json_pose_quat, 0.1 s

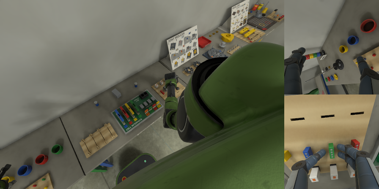R 459 -608 34, 17 5 -98, -2 100 5, 28, tips 0 -23 146, 12 22 146, -12 22 147. L 473 511 248, 63 47 -62, -50 -37 -78, 126, tips 0 75 145, 12 -74 147, -12 -74 147. Base. Head -37 57. Camera 89 -43 927, 43 -33 -84, -60 -80 0
{"right": {"position": [0.459, -0.608, 0.034], "rotation": [0.086, -0.006, 0.996, 0.026], "gripper": 0.028, "thumb": [0.000, -0.023, 0.146], "index": [0.012, 0.022, 0.146], "middle": [-0.012, 0.022, 0.147]}, "left": {"position": [0.473, 0.511, 0.248], "rotation": [0.389, -0.805, 0.404, -0.194], "gripper": 0.126, "thumb": [0.000, 0.075, 0.145], "index": [0.012, -0.074, 0.147], "middle": [-0.012, -0.074, 0.147]}, "base": [0.000, 0.000, 0.000], "head": [-0.648, 0.999]}

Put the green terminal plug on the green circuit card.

{"right": {"position": [0.459, -0.608, 0.033], "gripper": 0.020, "thumb": [0.000, -0.019, 0.146], "index": [0.012, 0.018, 0.146], "middle": [-0.012, 0.017, 0.147]}, "left": {"position": [0.473, 0.510, 0.248]}, "head": [-0.645, 1.000]}
